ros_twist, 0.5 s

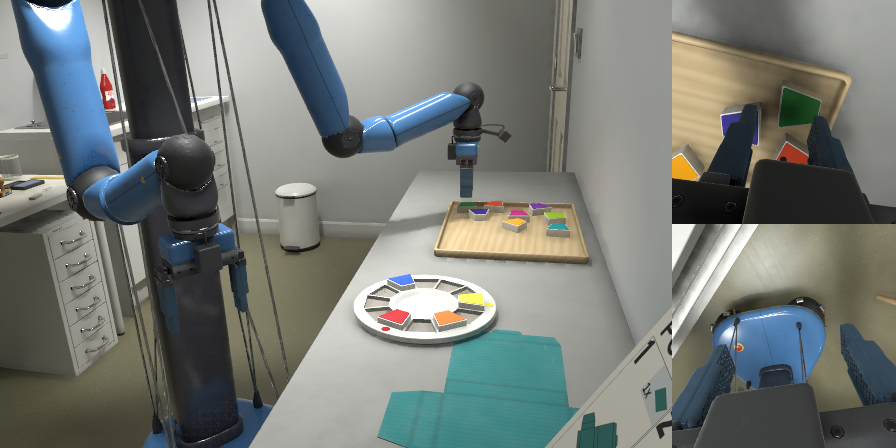R 438 -142 87, 0 0 -100, 0 -100 0, 94. L 193 635 65, 0 -1 -100, -67 74 -1, 46. Camera 1193 -393 474, -80 51 -32, 55 83 -6

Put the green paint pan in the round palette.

right_twist: {linear: {x: 0.000, y: 0.000, z: 0.000}, angular: {x: 0.00, y: 0.00, z: 0.00}}
right_gripper: {position: 0.094}
left_twist: {linear: {x: -0.020, y: 0.021, z: -0.031}, angular: {x: 0.00, y: 0.01, z: 0.12}}
left_gripper: {position: 0.056}
